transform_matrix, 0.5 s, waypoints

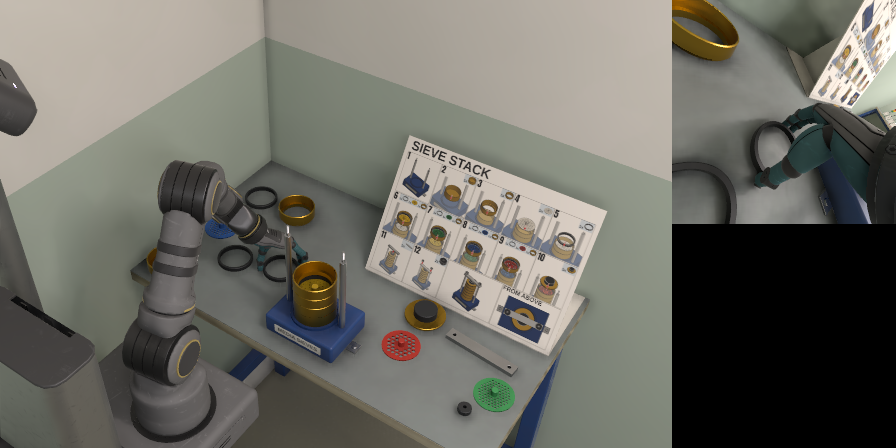R 469 75 11, 0 -1 -100, 64 -77 1, 73, tips 13 -4 104, 18 81 105, 3 83 105. Base. Camera -506 -713 1207, 63 42 -65, 56 -83 1
matrix: 0.767 0.641 0.003 0.469 0.641 -0.767 -0.005 0.075 -0.001 0.006 -1.000 0.011; gripper: 0.073; thumb: 0.013 -0.004 0.104; index: 0.018 0.081 0.105; middle: 0.003 0.083 0.105
base: 0.000 0.000 0.000

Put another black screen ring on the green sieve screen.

matrix: 0.767 0.641 0.000 0.469 0.641 -0.767 -0.002 0.076 -0.002 0.002 -1.000 0.010; gripper: 0.065; thumb: 0.013 0.005 0.106; index: 0.017 0.076 0.106; middle: 0.003 0.077 0.106
